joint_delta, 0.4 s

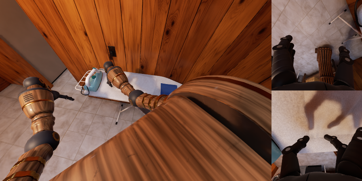R joints 43 -5 54 -4 -97 140, 679 -183 918, 0 0 -100, -73 -69 0, 42, tips 0 -31 145, 23 103 129, 0 29 146, -23 103 129. L joints 48 0 54 0 -102 90, 699 237 975, 0 0 -100, 0 -100 0, 126, tips 0 76 145, 23 -74 147, 0 -74 147, -23 -74 147. Torso joints 868. Camera 112 -41 1584, 50 -34 -80, -56 -83 0

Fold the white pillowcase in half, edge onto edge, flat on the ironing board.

R501500465496530502498t500501500i500500499m500499500r500499501
